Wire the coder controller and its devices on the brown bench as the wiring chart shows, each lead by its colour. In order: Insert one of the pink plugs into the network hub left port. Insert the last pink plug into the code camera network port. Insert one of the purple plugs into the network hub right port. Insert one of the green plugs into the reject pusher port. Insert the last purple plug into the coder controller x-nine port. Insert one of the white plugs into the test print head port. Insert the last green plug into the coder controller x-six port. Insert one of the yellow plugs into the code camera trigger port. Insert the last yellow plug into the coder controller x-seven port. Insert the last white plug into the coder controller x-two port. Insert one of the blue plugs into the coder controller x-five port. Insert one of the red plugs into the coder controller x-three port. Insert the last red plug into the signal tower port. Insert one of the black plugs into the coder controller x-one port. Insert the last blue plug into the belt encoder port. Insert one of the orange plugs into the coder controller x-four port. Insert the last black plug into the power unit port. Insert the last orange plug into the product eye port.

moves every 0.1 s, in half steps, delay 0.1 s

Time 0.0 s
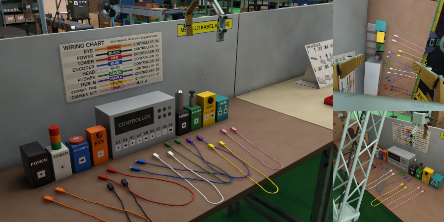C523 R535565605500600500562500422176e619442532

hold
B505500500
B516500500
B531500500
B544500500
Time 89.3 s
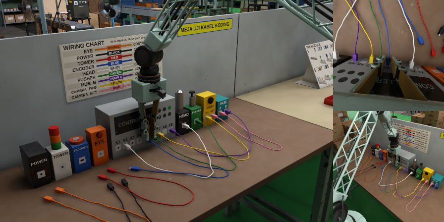C523 R476656565496600504422500437023e548484521

R440482430501480497500
R433496424501480497500
R430504421500480500500
R428504422498480501500
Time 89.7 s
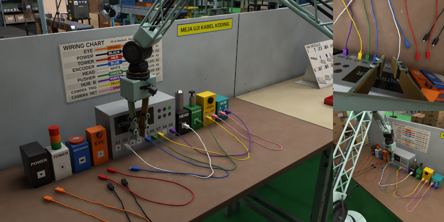C523 R467650554497600504430500429027e544483511

R429500424498480501500
R431502423499480503500
R436504425499480503500
R442508433499480503500
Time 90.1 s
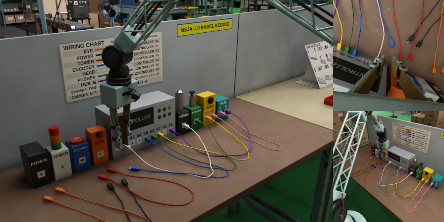C523 R450651535497600504442501418027e535488501

R460514456499480503500
R479518476497480503500
R491516493497488503500
R497510499
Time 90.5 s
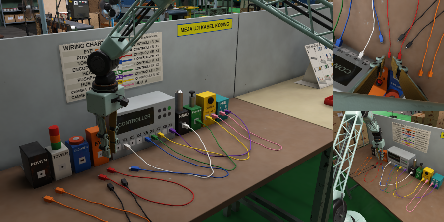C523 R441653525497600504454502411027e530493495

hold
hold
hold
hold
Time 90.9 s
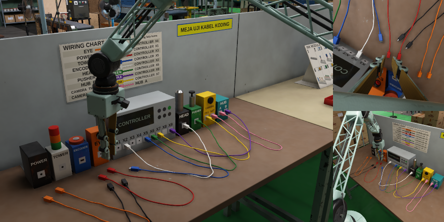C523 R441655524495600502457500410027e530494495

hold
hold
R501500502
hold
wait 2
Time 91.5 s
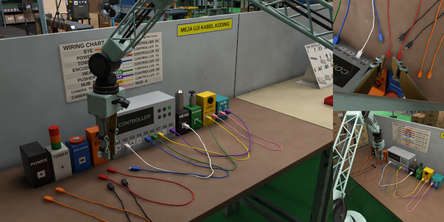C523 R441655525495600502457500410027e530494495

R509522496
R518546492
R518562492
R513560495
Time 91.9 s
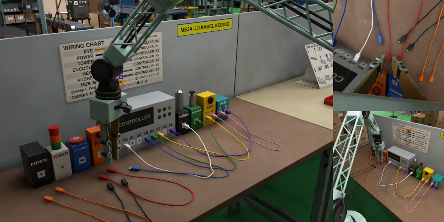C523 R443661524496600502457500410027e529495496

R507548497
R504534498
R502514499
hold
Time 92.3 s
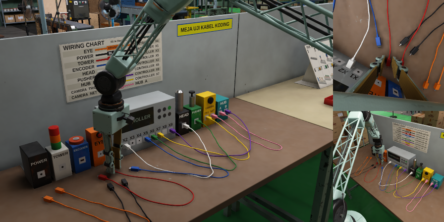C523 R445670523495600502457500410027e526500496

hold
R500500500500500500473
hold
hold
hold
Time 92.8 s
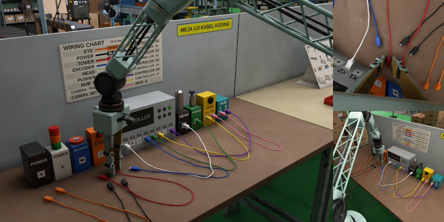C523 R445671523495600502457500410022e526501496

hold
hold
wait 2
R500476500500502500500
R501450502500504500500
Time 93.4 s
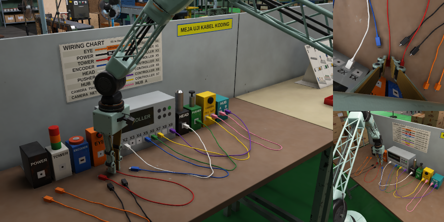C523 R445670523495600502457500410015e526501496

R507418506500512500500
R514406518499522498500
R537416541499526498500
R558444565499526498500
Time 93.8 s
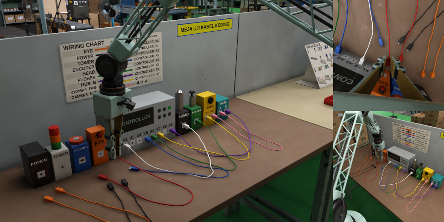C523 R446656525494600503448500414015e532490495

R569476582499528498500
R573496586498528496500
R566520579498526496500
R554538566501526497500
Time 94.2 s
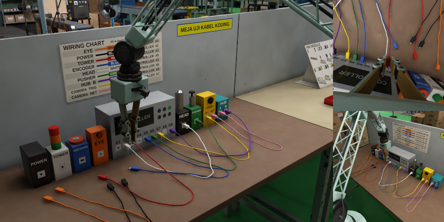C523 R462649543495600503431499428015e542482504

R529548542503520497500
R510548520504514498500
R496534510
R491516510
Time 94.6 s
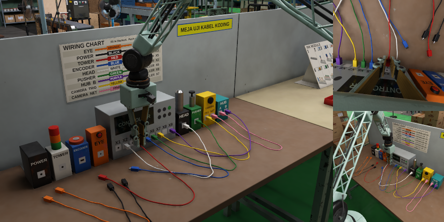C523 R467658551497600503422500438015e542486512

R492506508
R494504507
hold
R498500501
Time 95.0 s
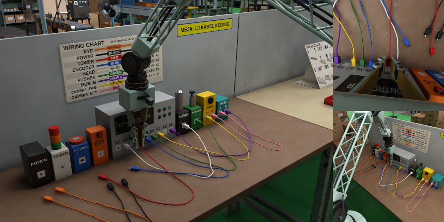C523 R465660552497600504422500438015e540489513

hold
hold
hold
R497500503
R494500507
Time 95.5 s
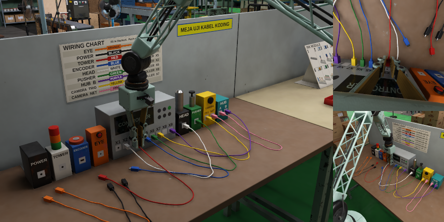C523 R465660552497600504422500438015e540489513

R493502509
R492500508
R492500508
R491500510
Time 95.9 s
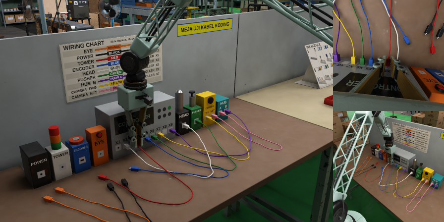C523 R464660554497600504422500438015e540490514

R491500510
R489500511
R488500514
R488500514
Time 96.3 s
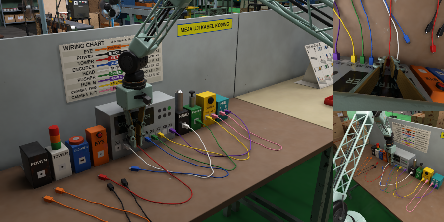C523 R463660555498600504422500438015e539491515

R491500510
hold
hold
R493500505
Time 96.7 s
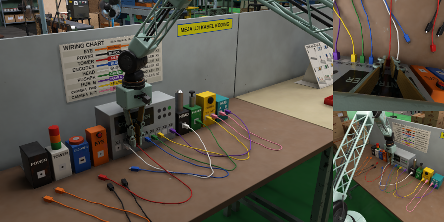C523 R463660555498600503422500438015e539492515

R496500502501500502515
R498500501501500502508
R499500503
hold
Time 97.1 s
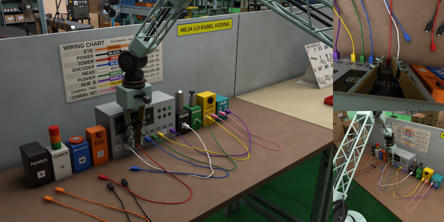C523 R463660556497600503422500438030e540492515

hold
hold
R499496498
R500478496
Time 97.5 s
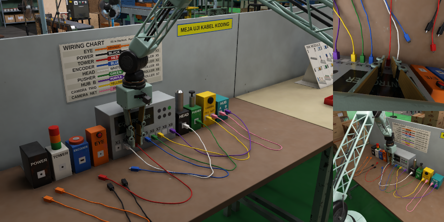C523 R463660556497600504422500438023e540492515

R499458487500496500504
R480454458500488500500
R459468428500480500500
R442488409501478497500
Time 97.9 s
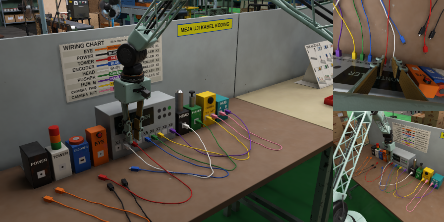C523 R460652550496600503425499433027e541487512

R436496405501476497500
R434502404500476500500
R435504406498476501500
R438502409498478501500
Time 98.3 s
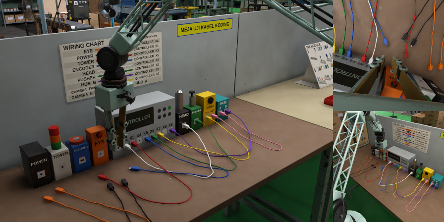C523 R446651529497600504438501421027e534489499

R440504414499478503500
R458512435499478503500
R476520463497478503500
R490518487497486503500
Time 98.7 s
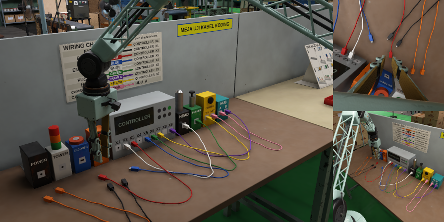C523 R436653513497600504452502412027e528494488

R497510497
hold
hold
hold
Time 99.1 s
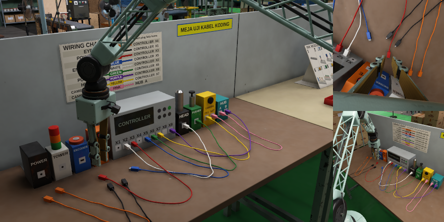C523 R435655512496600503456500410027e527495487

R509522496
R518546492
R520562490
R514560492
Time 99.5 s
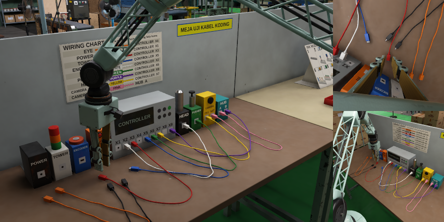C523 R437661511495600502456500410027e526497488

R507548497
R504532498
R502514499
R500504500
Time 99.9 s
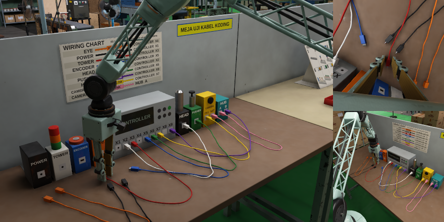C523 R439670511495600502456500410027e523502488

hold
R500500500500500500473
R500500500
hold
hold
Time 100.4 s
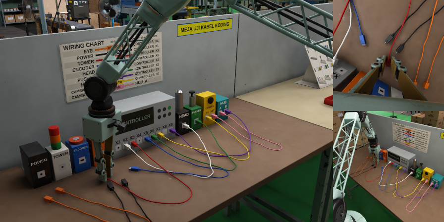C523 R439670511495600502456500410016e523502488

hold
hold
R500478500500502500500
R496454500500508500500
R477430492500518500500
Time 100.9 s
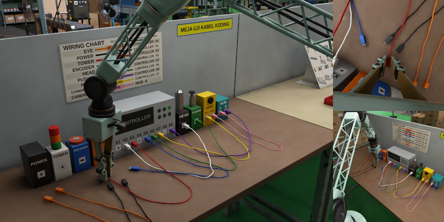C523 R439669511495600502455500411015e524501488

R451428486499526498500
R423450478498530496500
R402478474499532498500
R398502473503532501500
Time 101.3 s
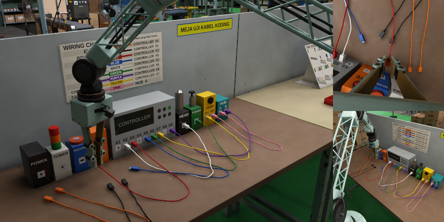C523 R429655508496600502440500420015e524499485

R407510474502532504500
R428518484500526506500
R451528497500518506500
R472524505
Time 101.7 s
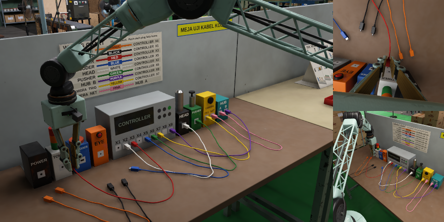C523 R410656503499600504424502435015e515517480

R484516509500502504500
R491508510
R494502507
hold
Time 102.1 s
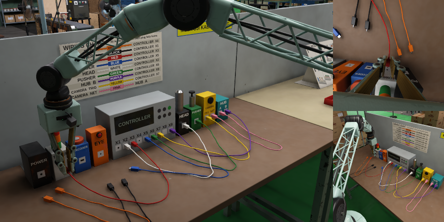C523 R406659505497600504422500438015e513523481

R498502501
hold
hold
hold
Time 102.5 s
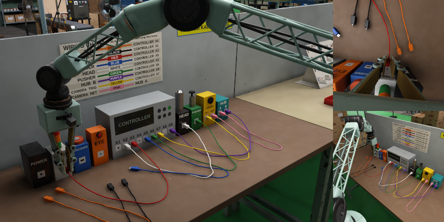C523 R406660505497600504422500438015e513523482

hold
R497500503
R494502507
R493502509
R493502509
R493500509
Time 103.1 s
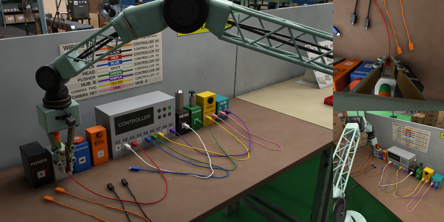C523 R405660506497600504422500438015e512525482

R493500509
R491500510
R490500513
R486500514
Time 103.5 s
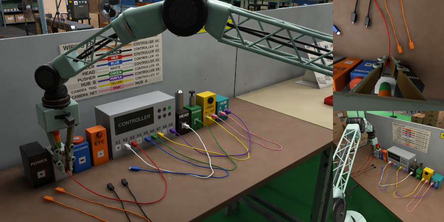C523 R404660507497600503422500438015e512527483

R488500514
hold
hold
hold
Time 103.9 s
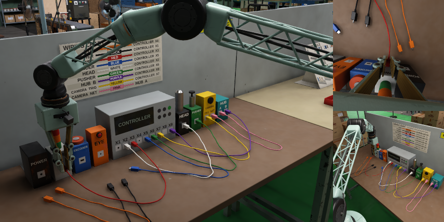C523 R403660508498600503422500438015e511529484

R494500507
R497500503503500503514
R497500503503500503508
hold
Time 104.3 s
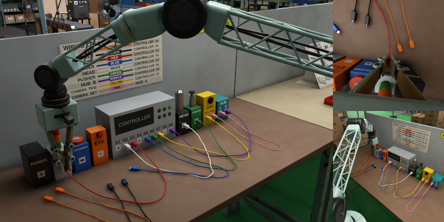C523 R403660508497600503422500438015e511528484

hold
R502496499
R503480497
R508464494500502500504
